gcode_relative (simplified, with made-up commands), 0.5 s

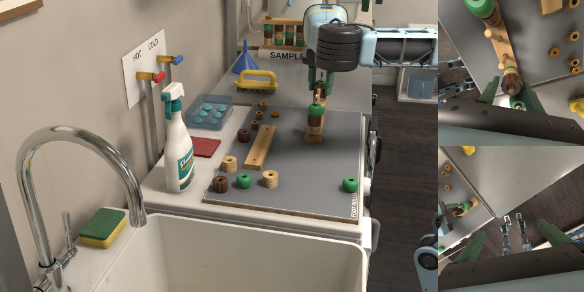R 428 -56 1173, 0 0 -100, 0 -100 0, 110. L 470 195 964, 0 0 -100, 98 -19 0, 49. Base. Camera -92 1441 1509, 53 -69 -48, -80 -59 -3

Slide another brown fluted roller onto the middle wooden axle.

T2 G91 G1 X1.1 Y2.8 Z28.1
